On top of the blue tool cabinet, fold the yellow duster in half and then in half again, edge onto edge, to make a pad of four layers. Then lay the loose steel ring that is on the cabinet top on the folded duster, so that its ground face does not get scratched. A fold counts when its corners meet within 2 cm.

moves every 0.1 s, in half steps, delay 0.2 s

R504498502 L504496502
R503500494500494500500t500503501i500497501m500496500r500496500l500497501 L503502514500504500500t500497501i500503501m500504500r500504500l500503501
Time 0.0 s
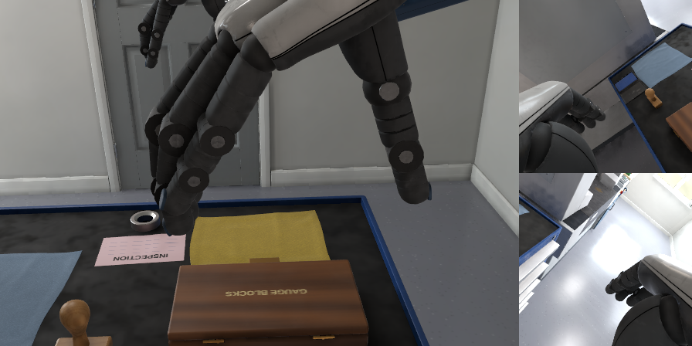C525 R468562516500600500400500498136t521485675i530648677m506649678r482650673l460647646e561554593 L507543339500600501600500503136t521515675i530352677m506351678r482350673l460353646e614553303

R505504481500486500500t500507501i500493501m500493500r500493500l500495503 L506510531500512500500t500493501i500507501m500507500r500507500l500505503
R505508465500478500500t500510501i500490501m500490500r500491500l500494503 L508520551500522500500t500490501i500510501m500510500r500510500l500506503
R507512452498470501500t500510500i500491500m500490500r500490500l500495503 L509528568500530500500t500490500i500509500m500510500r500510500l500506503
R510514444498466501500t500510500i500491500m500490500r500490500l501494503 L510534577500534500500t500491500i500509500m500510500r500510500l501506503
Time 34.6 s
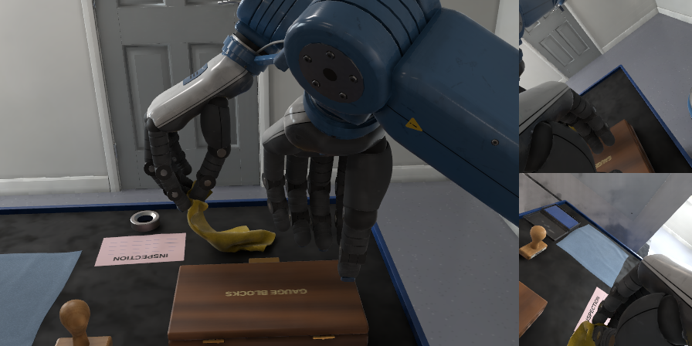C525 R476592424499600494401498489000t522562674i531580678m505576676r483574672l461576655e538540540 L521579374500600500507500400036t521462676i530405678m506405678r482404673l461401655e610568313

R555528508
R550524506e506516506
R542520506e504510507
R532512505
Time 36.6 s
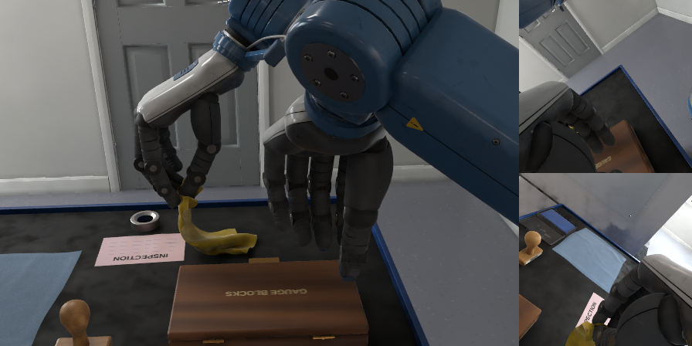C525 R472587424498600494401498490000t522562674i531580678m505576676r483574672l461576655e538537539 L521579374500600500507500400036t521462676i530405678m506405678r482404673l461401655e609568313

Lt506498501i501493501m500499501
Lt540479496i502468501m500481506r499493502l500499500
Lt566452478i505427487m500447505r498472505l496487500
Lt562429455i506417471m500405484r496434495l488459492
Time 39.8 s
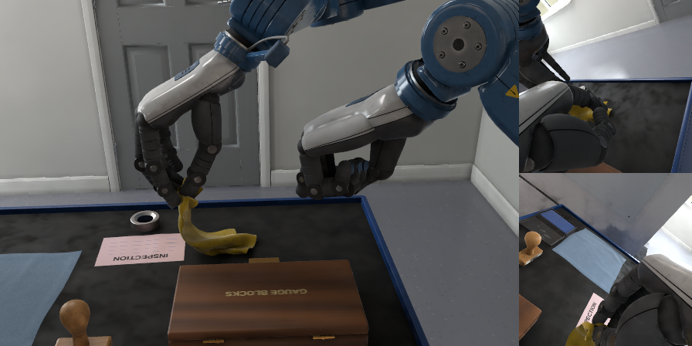C525 R472587423498600494401497490000t522562674i531580678m505576676r483574672l461576655e538537539 L527587406497600503582504443000t547389634i541344673m508443590r486446583l469447577e620584320

L485514563500462504500
L483516560500462504500
L479520556500466504500
L471528554498470504500
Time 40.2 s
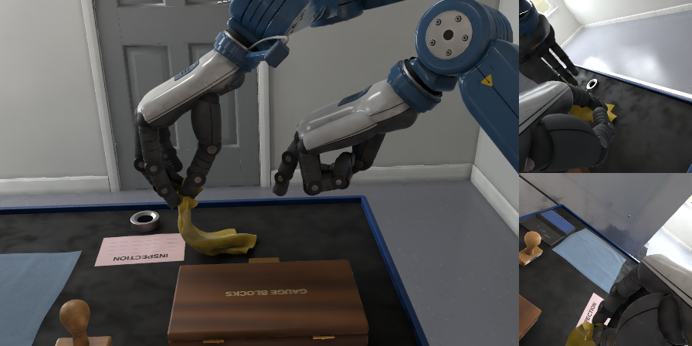C525 R472587424498600494401497490000t522562674i531580678m505576676r483574672l461576655e538537539 L523591418495600503595506469000t547389634i541344673m508443590r486446583l469447577e611593334

L459536546497474502500
R501498502 L449546536498480501500
L450546526498484501500
L463534516499490503500
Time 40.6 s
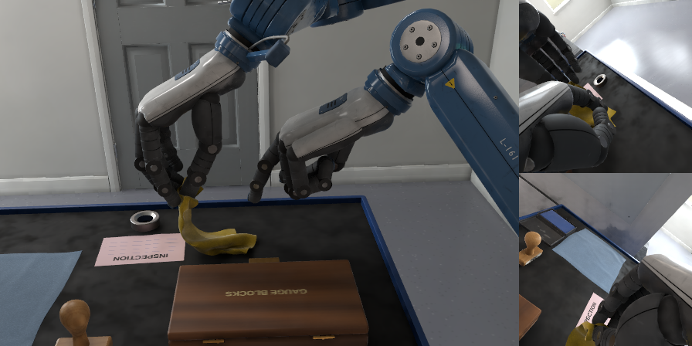C525 R472587424498600494401497490000t522562674i531580678m505576676r483574672l461576655e538537539 L514599428494600501599506488000t547389634i541344673m508443590r486446583l469447577e605600348

L480518509499494503500
L495504503499498503500
L501498502
hold
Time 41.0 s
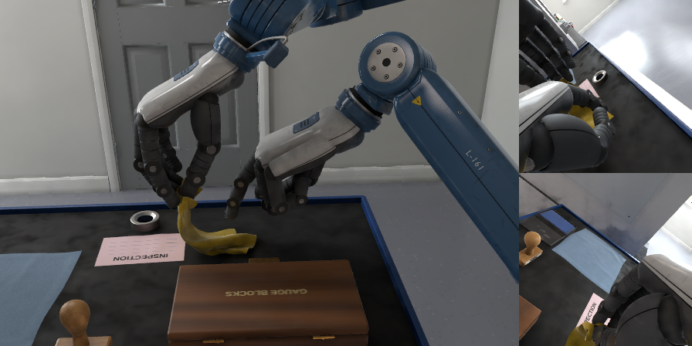C525 R472587423498600494401497490000t522562674i531580678m505576676r483574672l461576655e538537539 L509604430494600501600506494000t547389634i541344673m508443590r486446583l469447577e603602352

hold
L497510499
L495520496
L496522498
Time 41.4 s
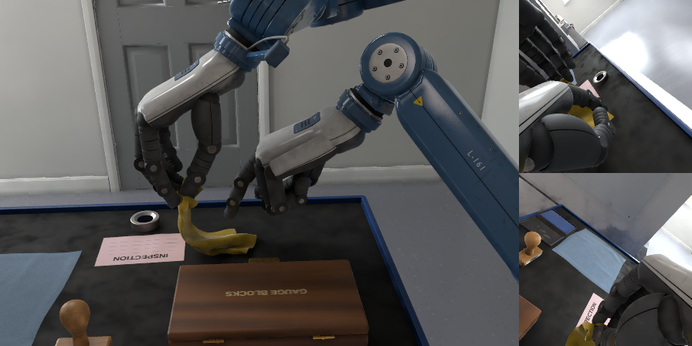C525 R472587424498600494401497490000t522562674i531580678m505576676r483574672l461576655e538537539 L508605429493600500600507494000t547389634i541344673m508443590r486446583l469447577e604602352

L501516502
L502510503
L504504502
L503500501
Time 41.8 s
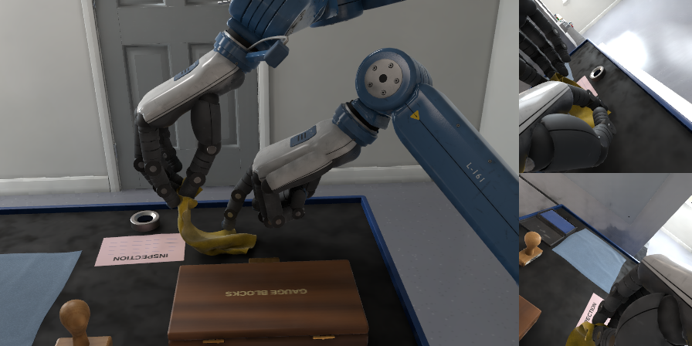C525 R472587423498600494401497490000t522562674i531580678m505576676r483574672l461576655e538537539 L508610429494600500600506494000t547389634i541344673m508443590r486446583l469447577e606603351

hold
L501498502
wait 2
L503502501
L503506501
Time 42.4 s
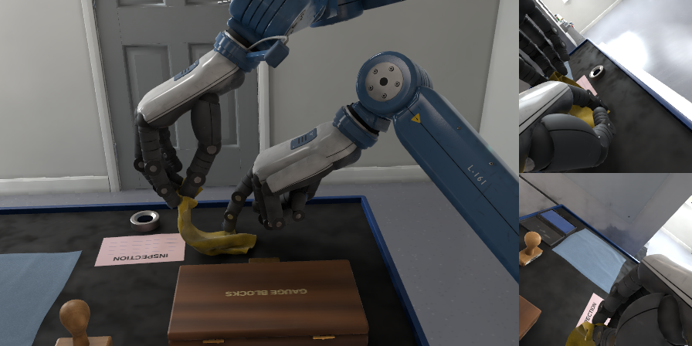C525 R472587423498600494401497490000t522562674i531580678m505576676r483574672l461576655e538537539 L508610429493600500600507494000t547389634i541344673m508443590r486446583l469447577e606603351

L503506501i499501499
hold
Li499502500
hold
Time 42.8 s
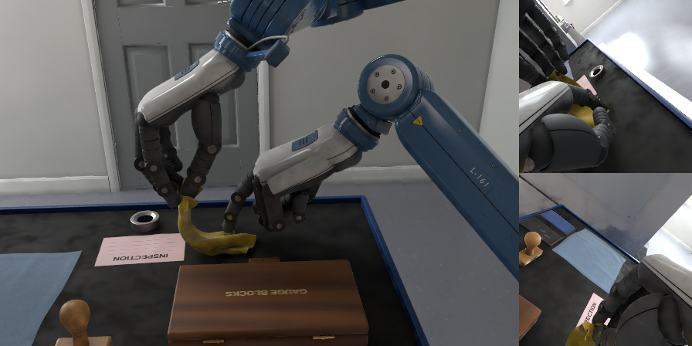C525 R472587423498600494401497490000t522562674i531580678m505576676r483574672l461576655e538537539 L508611429492600501600508494000t547389634i541343671m508443590r486446583l469447577e607603351

Li500502501
L508502502i500502502
L515502503
L520502503i500504502
L523502503
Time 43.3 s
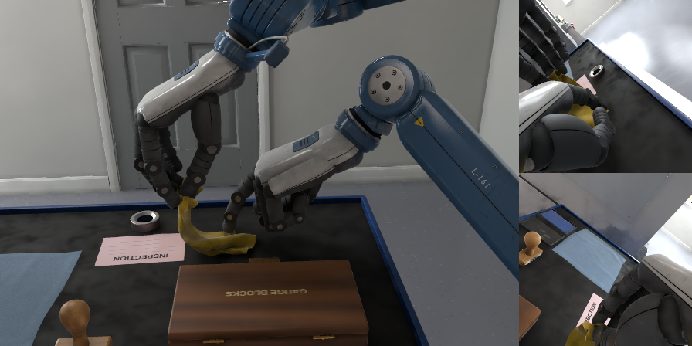C525 R472587423498600494401497490000t522562674i531580678m505576676r483574672l461576655e538537538 L509611429492600501599508494000t547389634i541341671m508443590r486446583l469447577e608604350

L524502502i499505502
L524504502i499505502
L521504504i499505502
L518502504i500506502
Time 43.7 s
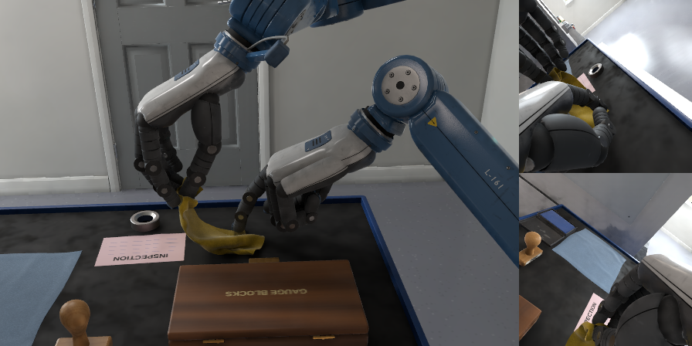C525 R472587423498600494401497490000t522562674i531580678m505576676r483574672l461576655e538537539 L513611429492600501599508494000t547389634i541342672m508443590r486446583l469447577e611604349

hold
hold
hold
hold
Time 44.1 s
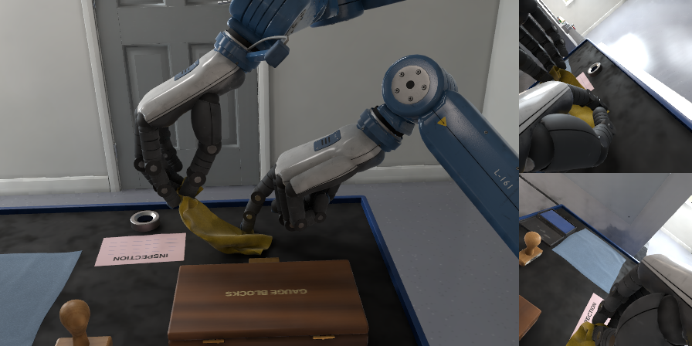C525 R472587424498600494401497490000t522562674i531580678m505576676r483574672l461576655e538537539 L515611429492600501599508494000t547389634i541344672m508443590r486446583l469447577e612605349

L510478501
R504496502 L517452497
R504486502 L522434485498508497500i500501500
R505474502 L528434473498518497500i500497499
R505466502 L534434451500528496500i500496499
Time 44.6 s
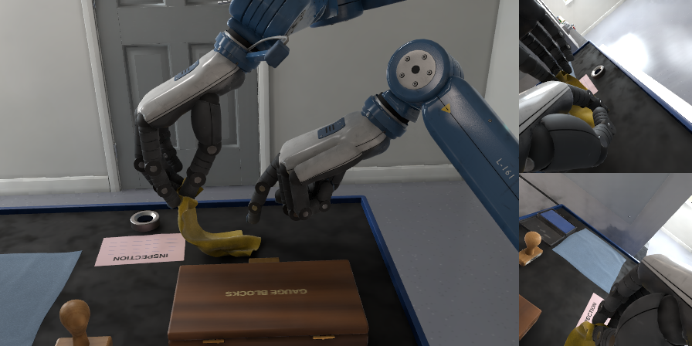C525 R472587424498600494401497490000t522562674i531580678m505576676r483574672l461576655e538537539 L518603428493600500599507492000t547389634i541348674m508443590r486446583l469447577e609603348

R508464502 L538438433500534496500i500497499
R508462502 L532448422500536496500
R508464502 L523458418500536496500
R509464504e496480498 L511466413500536496500
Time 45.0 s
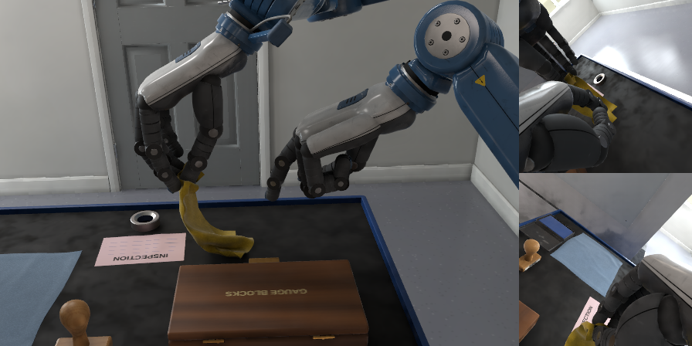C525 R473579423497600494401497490000t522562674i531580678m505576676r483574672l461576655e537534539 L525590414494600501595506469000t547389634i541344672m508443590r486446583l469447577e614593331

R510462506e495478496 L504472410500536496500
R510460506e496480498 L501476405500536496500
R512462505e496482493 L500476403500536496500
R512462505 L500476403500536496500
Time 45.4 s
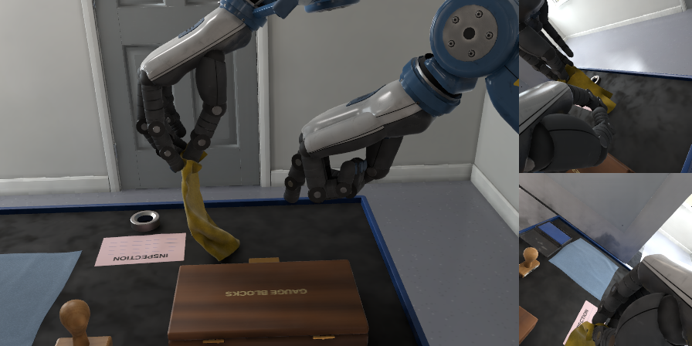C525 R474572424497600494401497490000t522562674i531580678m505576676r483574672l461576655e536530539 L526584395497600501583503444000t547389634i541344672m508443590r486446583l469447577e624579315

R511462503 L500478408498534497500e518458467
R511466503 L500480419498530497500e509470479
R509474504 L502484435498524497500e499476487
R506482503 L501488458498516497500
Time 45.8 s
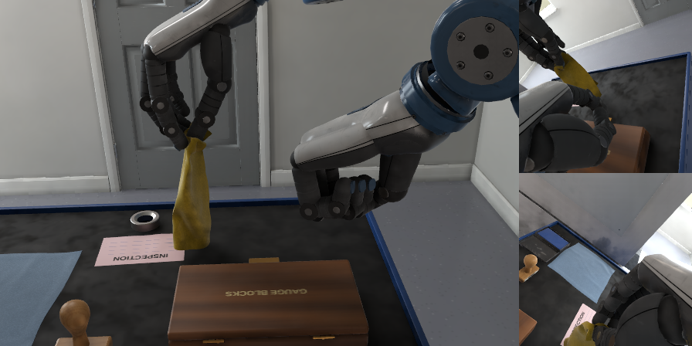C525 R477564424497600494401497490000t522562674i531580678m505576676r483574672l461576655e536526540 L526580375499600501566502425000t547389634i541344672m508443590r486446583l469447577e630570306

R505488504 L502492478498508497500
R504492502 L502496492
R502494503
hold
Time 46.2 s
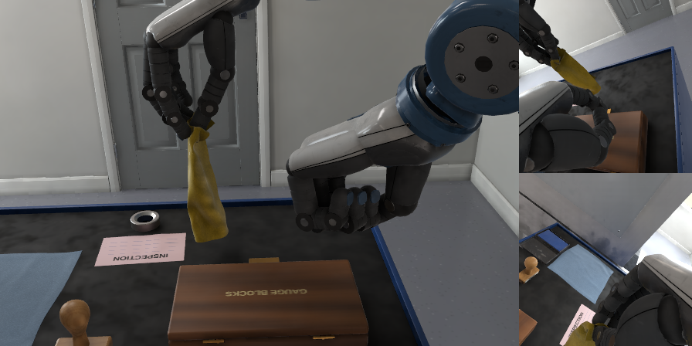C525 R477562424498600494401497490000t522562674i531580678m505576676r483574672l461576655e536525540 L526579369500600500559500420000t547389634i541344672m508443590r486446583l469447577e630567305

hold
hold
hold
hold
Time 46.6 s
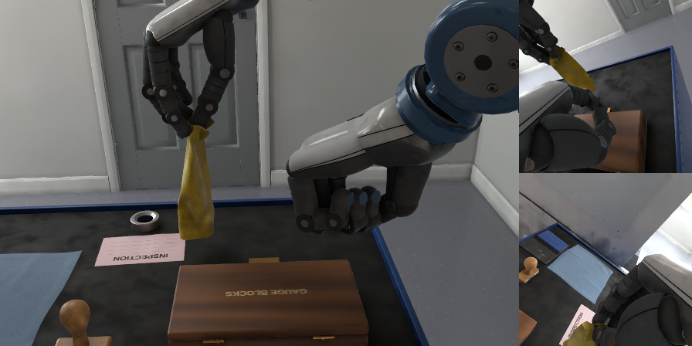C525 R477562424498600494401497490000t522562674i531580678m505576676r483574672l461576655e536525540 L526579369500600500560500420000t547389634i541344672m508443590r486446583l469447577e630567305

hold
hold
hold
hold
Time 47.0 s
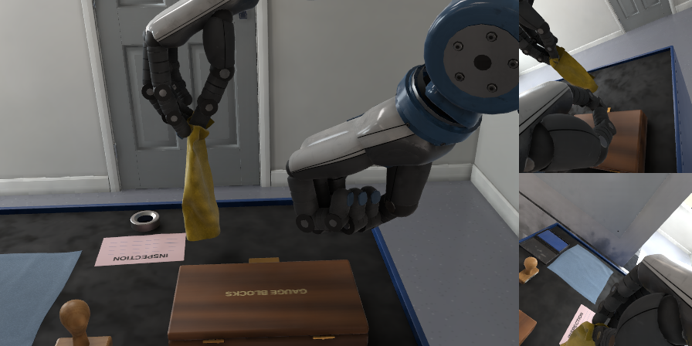C525 R477562424498600494401497490000t522562674i531580678m505576676r483574672l461576655e536525540 L526579369500600500560500420000t547389634i541344672m508443590r486446583l469447577e630567305

hold
R518516504
R538534506
R558544509
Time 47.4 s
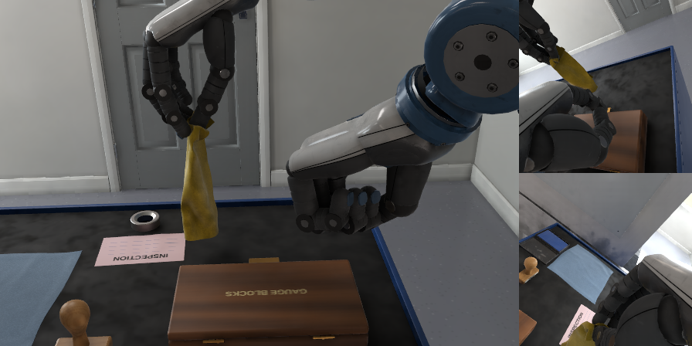C525 R478563424498600494401497490000t522562674i531580678m505576676r483574672l461576655e536526540 L526579369500600500560500420000t547389634i541344672m508443590r486446583l469447577e630567305

R568542510e506530515 L502496503
R572544510e506528515
R575550510e508534509
R572558510e509540508 L503498501
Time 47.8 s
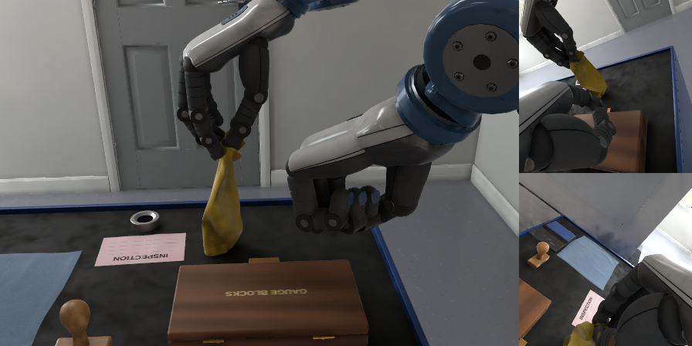C525 R491572425497600493401496490000t522562674i531580678m505576676r483574672l461576655e537532544 L526578369500600500560500420000t547389634i541344672m508443590r486446583l469447577e630567305

R568562507e510540506
R562564508e510540506
R558564509e511540503
R552560507
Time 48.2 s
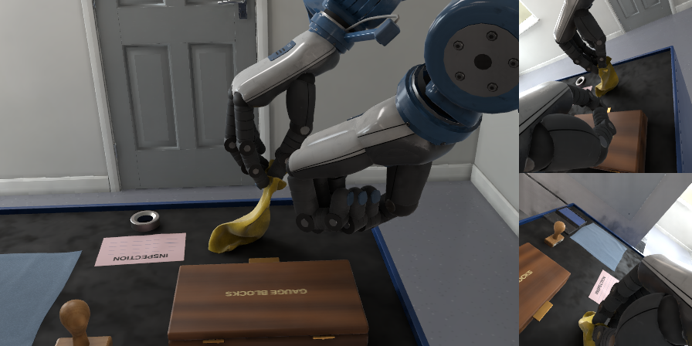C525 R506586427497600493401496490000t522562674i531580678m505576676r483574672l461576655e539541547 L526579369500600500560500420000t547389634i541344672m508443590r486446583l469447577e630567305

R548556507
R542548506
R538538506
R531530506
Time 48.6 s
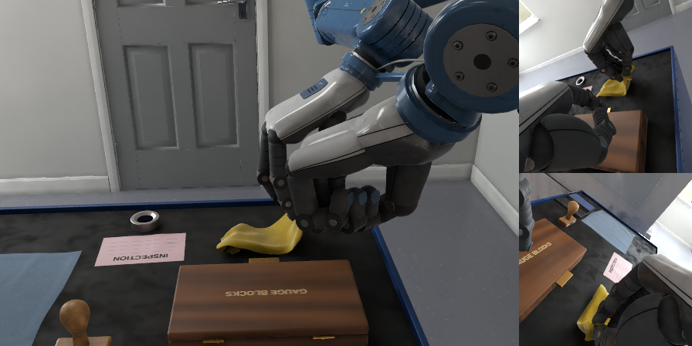C525 R516598428497600494401497490000t522562674i531580678m505576676r483574672l461576655e542549548 L526579369500600500560500420000t547389634i541344672m508443590r486446583l469447577e630567305

R526524506501500497500
R515510503e501502497
hold
hold
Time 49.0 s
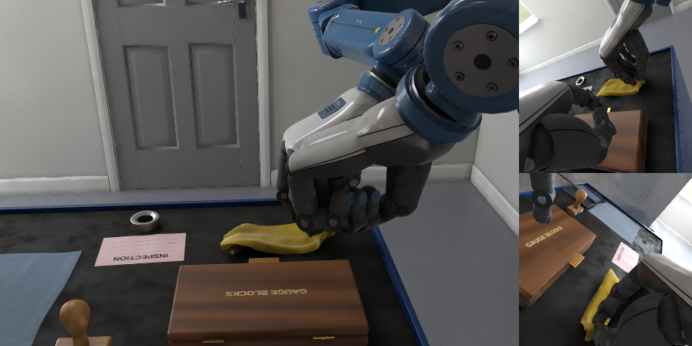C525 R521604429498600494401498490000t522562674i531580678m505576676r483574672l461576655e543552549 L526579369500600500560500420000t547389634i541344672m508443590r486446583l469447577e630567305

hold
R502498503
R495484503
R481460499
R467434498
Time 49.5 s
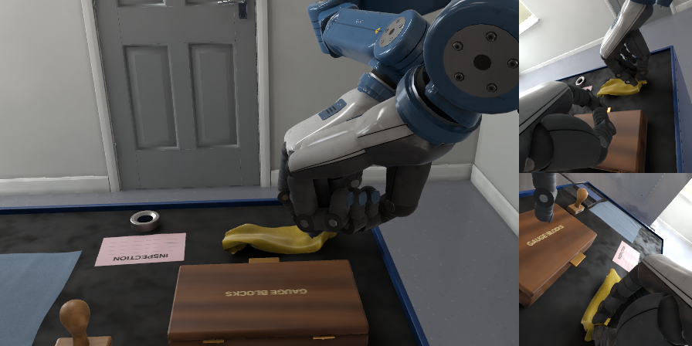C525 R521604429499600494401498490000t522562674i531580678m505576676r483574672l461576655e543551549 L526579369500600500560500420000t547389634i541344672m508443590r486446583l469447577e630567305

R460418498e483452494
R454414496e482446492
R449412495e483446487
R444412495
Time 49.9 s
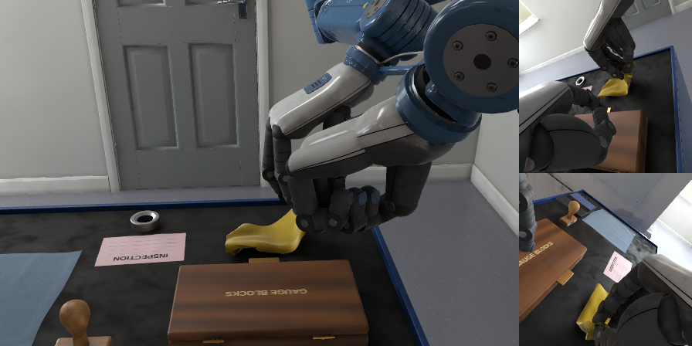C525 R513589428499600494401498490000t522562674i531580678m505576676r483574672l461576655e540542547 L526579369500600500560500420000t547389634i541344672m508443590r486446583l469447577e630567305

R441414497499500503500
R436420497
R430424494
R425436494e492460477
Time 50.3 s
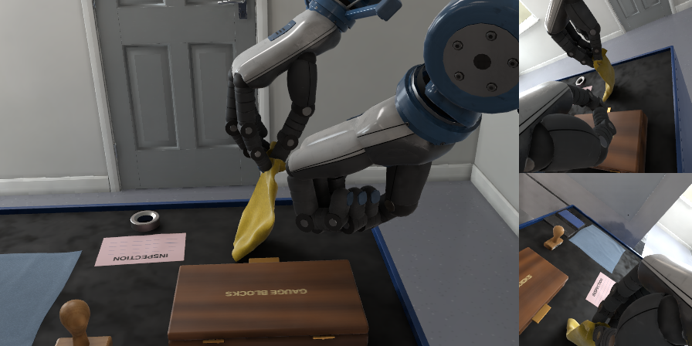C525 R500571426498600494401498490000t522562674i531580678m505576676r483574672l461576655e537532544 L526579369500600500560500420000t547389634i541344672m508443590r486446583l469447577e630567305

R421454494e494464481
R418470494e495476475
R418482494e497484474
R431488496
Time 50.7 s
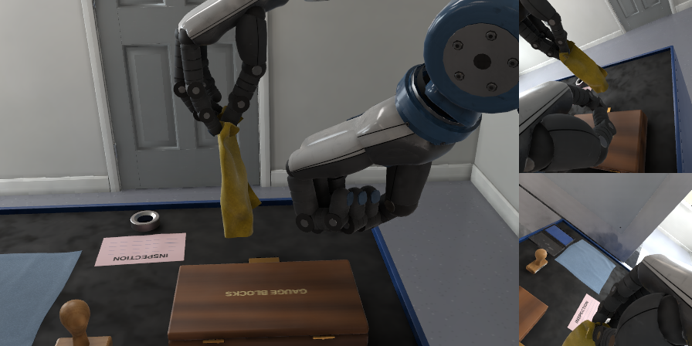C525 R483560425499600495401498489000t522562674i531580678m505576676r483574672l461576655e535523540 L526579369500600500560500420000t547389634i541344672m508443590r486446583l469447577e630567305

R452492497
R475496500
R492498502
hold
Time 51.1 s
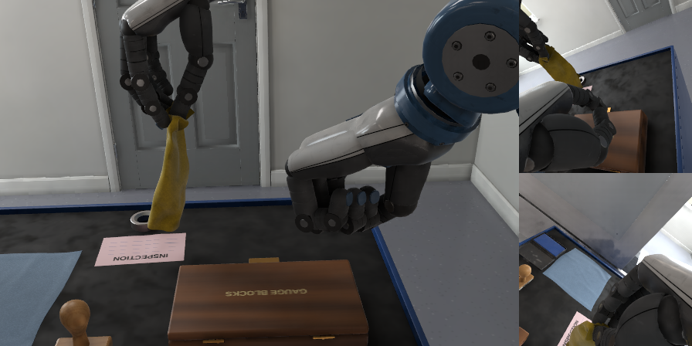C525 R469558423499600495401499489000t522562674i531580678m505576676r483574672l461576655e535521536 L526579369501600500560500420000t547389634i541344672m508443590r486446583l469447577e630567305

hold
R502498503
R502498503
hold
